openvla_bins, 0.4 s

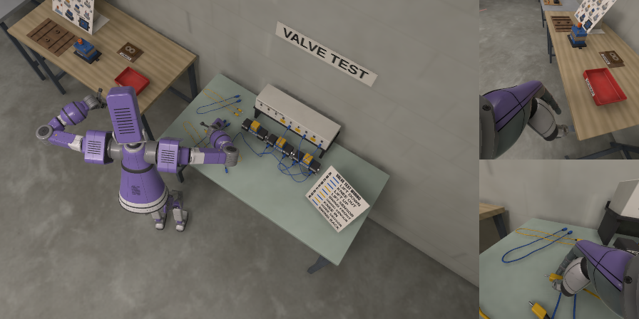R -177 -229 2451, -35 11 93, 65 -69 32, 1, tips 15 36 123, 16 60 124, 7 44 63, -10 42 57. L -803 -343 2274, 55 11 82, 78 26 -56, 13, tips 15 -27 124, 15 -67 125, 7 -43 74, -10 -40 66. Base. Camera 2198, 2 -41 -91

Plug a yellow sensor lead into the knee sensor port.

129 122 114 128 128 128 0 128 128 128 128 128 128 128 128 128 128 128 128 128 128 128 128 128 128 36 128 128 128 128 128 128 128 128 128 128 128 128 128 128 128
